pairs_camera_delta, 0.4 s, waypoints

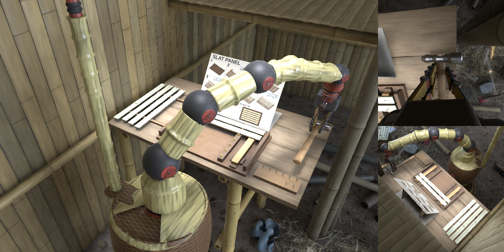R 586 6 1379, -3 77 64, 82 38 -42, 24. Base. Camera 1713, -2 -80 -61

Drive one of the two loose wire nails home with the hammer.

position x=-57 y=-13 z=-50 rotation rx=+10.7 ry=-4.3 rz=+13.4 grip=-23 | base forward=+0 left=+0 turn_left=+0.0
